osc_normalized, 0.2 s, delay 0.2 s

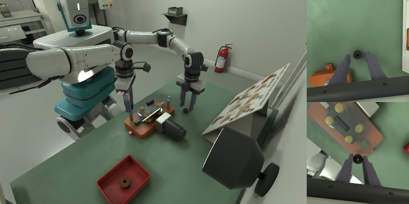R 358 -91 115, 0 -1 -100, 33 -94 0, 27. L 571 113 40, 0 0 -100, 95 -32 0, 44. Base. Camera 692 -508 575, -35 69 -64, 89 45 -1

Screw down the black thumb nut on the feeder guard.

[-0.002, 0.002, -0.001, 0.000, 0.000, -0.466, 0.63, 0.000, 0.000, 0.000, 0.000, 0.000, 0.000, 0.31, 0.000, 0.000, 0.000]
